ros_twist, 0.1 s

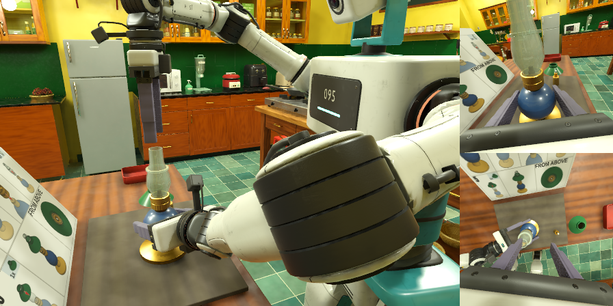R 498 -84 280, 0 0 -100, -5 -100 0, 74. L 503 -63 77, 47 -81 -34, -86 -50 0, 85. Base. Camera 414 558 435, -12 -94 -31, -99 13 -1

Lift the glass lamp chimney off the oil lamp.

right_twist: {linear: {x: -0.013, y: 0.107, z: -0.132}, angular: {x: -0.07, y: 0.00, z: -0.73}}
right_gripper: {position: 0.074}
left_twist: {linear: {x: 0.000, y: 0.000, z: 0.000}, angular: {x: 0.00, y: 0.00, z: 0.00}}
left_gripper: {position: 0.076}
cmd_vel: {linear: {x: 0.000, y: 0.000}, angular: {z: 0.00}}
